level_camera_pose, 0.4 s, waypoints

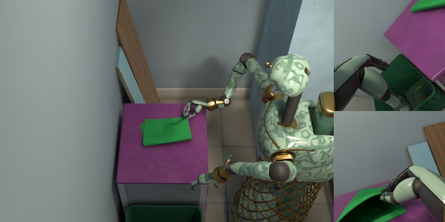R 49 1650 1218, -63 31 -71, -77 -35 54, 0, tips 12 32 105, 17 40 105, 4 40 106. L 115 1629 844, 0 100 0, 100 0 -2, 81, tips 13 10 103, 18 -89 104, 3 -90 105. Camera 2456, -2 80 60, 100 2 0
R512912554437531429423465554000t500500500i500500500m500500500 L529907461500600500600500498081t500500500i500500500m500500500

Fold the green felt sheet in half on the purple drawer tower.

R512912554437524426422473557000t503524489i499486493m500491495
